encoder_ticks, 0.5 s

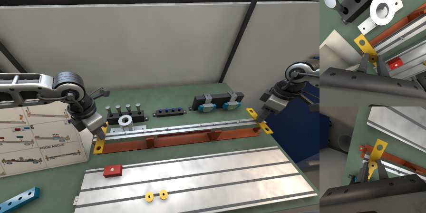R joints 104 81 -118 97 -89 76 159, 387 -462 115, 0 0 -100, -58 81 0, 25. L joints 97 47 -111 115 -92 74 -160, 387 179 115, 0 0 -100, -73 -68 0, 23. Torso joints 453. Base. Head -7 46. Camera 119 -10 508, 69 -8 -72, -12 -99 0
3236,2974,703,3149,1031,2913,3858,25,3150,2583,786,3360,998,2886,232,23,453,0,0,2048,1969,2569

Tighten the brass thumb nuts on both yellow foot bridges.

3235,2974,705,3149,1031,2913,3836,40,3149,2585,786,3363,992,2884,256,38,453,0,0,2048,1969,2569
